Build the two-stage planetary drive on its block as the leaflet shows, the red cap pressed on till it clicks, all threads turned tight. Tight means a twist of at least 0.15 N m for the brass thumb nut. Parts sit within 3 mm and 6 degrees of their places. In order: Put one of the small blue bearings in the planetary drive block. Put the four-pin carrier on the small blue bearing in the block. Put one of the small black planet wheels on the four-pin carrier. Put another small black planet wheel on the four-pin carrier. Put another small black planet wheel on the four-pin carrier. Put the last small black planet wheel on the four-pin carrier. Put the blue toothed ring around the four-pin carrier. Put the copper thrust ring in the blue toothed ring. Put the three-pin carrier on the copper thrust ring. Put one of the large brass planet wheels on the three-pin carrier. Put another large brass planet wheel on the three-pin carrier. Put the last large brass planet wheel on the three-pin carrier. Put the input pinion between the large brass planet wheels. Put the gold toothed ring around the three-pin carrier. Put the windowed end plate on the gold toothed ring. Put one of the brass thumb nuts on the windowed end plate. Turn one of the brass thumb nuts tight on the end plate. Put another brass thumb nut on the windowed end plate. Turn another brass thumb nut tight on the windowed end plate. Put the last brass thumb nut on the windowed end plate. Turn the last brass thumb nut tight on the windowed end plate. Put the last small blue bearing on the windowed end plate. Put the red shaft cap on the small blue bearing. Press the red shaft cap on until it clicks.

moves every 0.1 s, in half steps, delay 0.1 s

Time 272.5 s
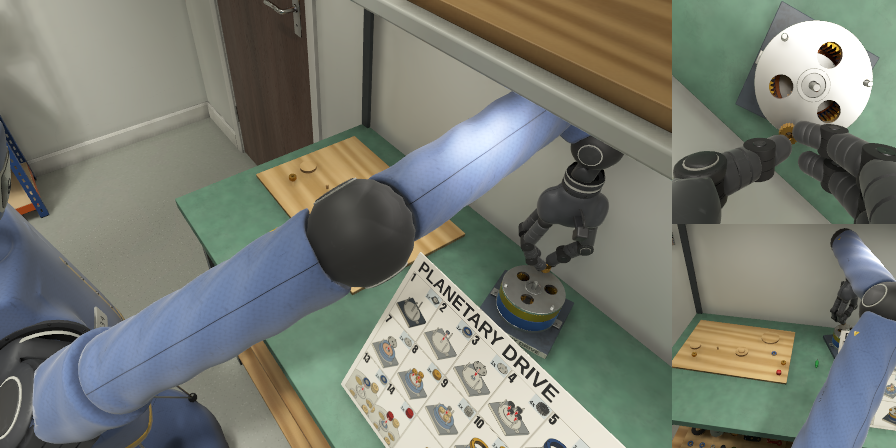C545 R599682406500600501409500541003t500495674i515517676m485524678e504600346

R497500495500604500500e506510506
R495500494500602500500e506510506
R495500494500600500500e507510504
R494500494500600500500e506508502
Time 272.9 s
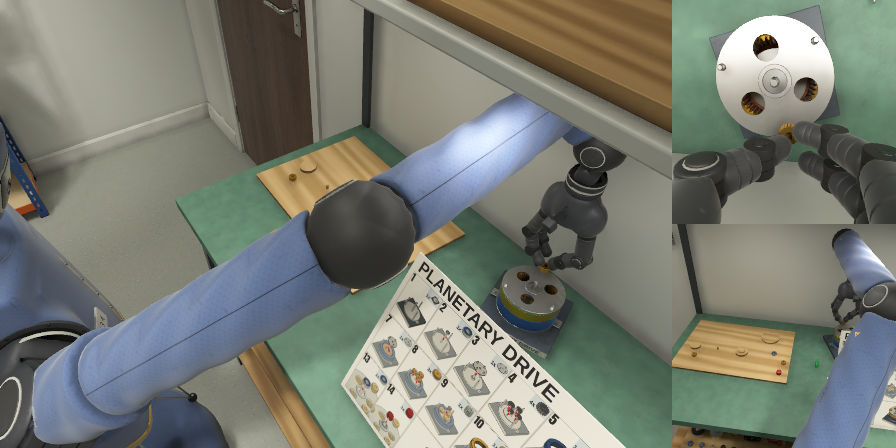C545 R599682404500600500459500591003t500495674i515517676m485524678e504600345

R493500496500600500500e506508500
R493500496500598500500e506508500
R492500498502598501500e505508497
R492500498502598501500e505508497
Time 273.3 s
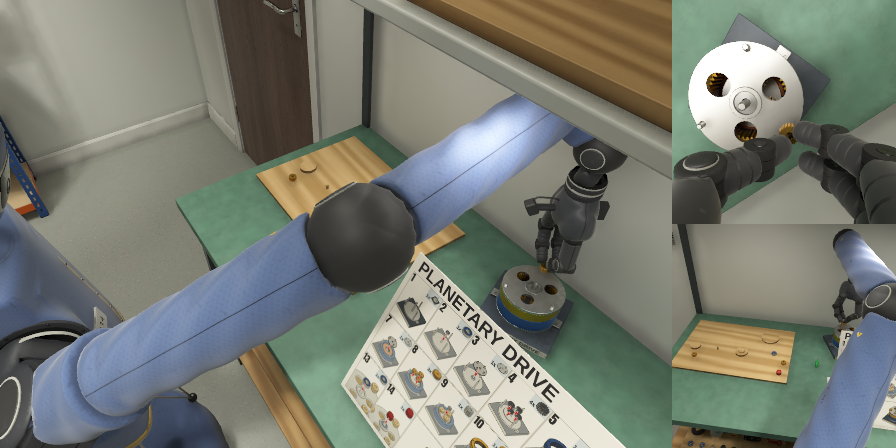C545 R598682403500600500529500596003t500495674i515517676m485524678e504600344

R492500500500598500500e505510497
R492500500500598500500e505506497
R491500502500600500500e504508495
R491500502501600498500e506508495
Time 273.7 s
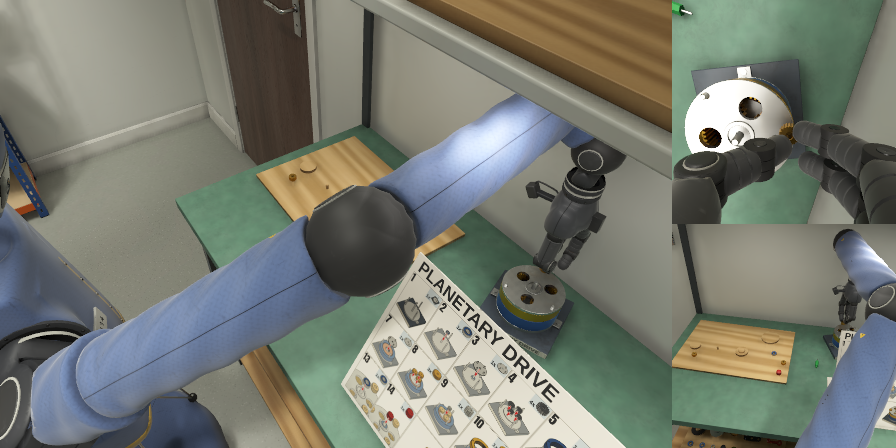C545 R597683402500600500584500554003t500495674i515517676m485524678e504599342

R493500502502598499500e506506495
R493500504502598499500e504504499
R494500505500600500500e503508503
R494500505500588500500e507510504
